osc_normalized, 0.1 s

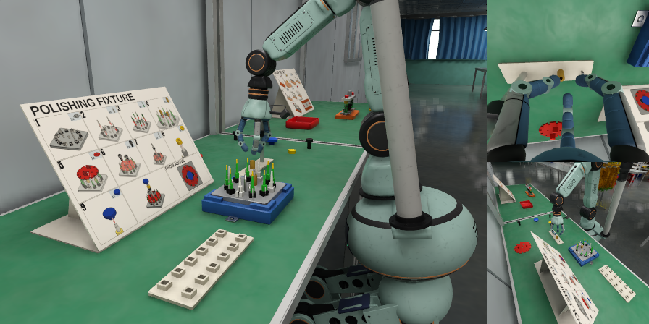R 329 49 76, 5 11 -99, 51 85 12, 30, tips 0 -23 146, 20 11 147, -20 11 146. Base. Camera -66 1028 347, 38 -88 -29, -92 -40 0

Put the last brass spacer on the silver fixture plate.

[0.006, -0.016, -0.047, 0.000, 0.000, 0.000, 0.58, 0.000, 0.000, 0.000, 0.000, 0.000, 0.000, 0.000, 0.000, 0.000, 0.000, 0.000, 0.000]
